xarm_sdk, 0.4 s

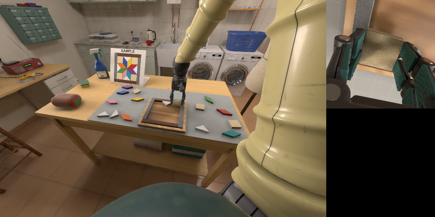R 614 -328 940, 0 0 -100, 56 83 0, 54. Base. Head -22 41. Camera 128 -31 1361, 70 -28 -66, -38 -93 0
arm.set_servo_cartesian([614.3, -328.2, 940.3, -179.9, -0.1, 146.2])
arm.set_gripper_position(408)
base.move(0.0, 0.0, 0.0)
head.move(-22.2, 41.3)

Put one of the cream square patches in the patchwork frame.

arm.set_servo_cartesian([614.6, -325.4, 936.0, -180.2, -0.2, 146.2])
arm.set_gripper_position(372)
base.move(0.2, 0.0, 0.0)
